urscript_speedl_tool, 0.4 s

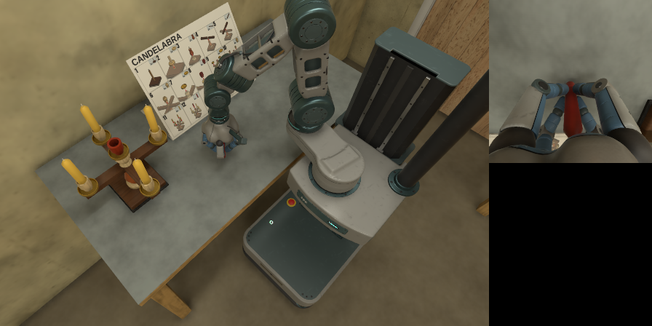R -65 886 591, 0 100 -1, -100 0 0, 17, tips 0 -18 158, 19 0 157, 0 18 158, -18 0 157. Base. Camera 938, 1 86 52, 100 -1 0

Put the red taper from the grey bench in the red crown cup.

speedl(in_tool([0.005, 0.008, -0.101, 0.00, 0.00, 0.00]), a=5)
rq_move(252)
set_thumb([0.000, 0.000, 0.000])
set_index([0.000, 0.000, 0.000])
set_middle([0.000, 0.000, 0.000])
set_ring([0.000, 0.000, 0.000])
set_base([0.000, 0.000, 0.000])
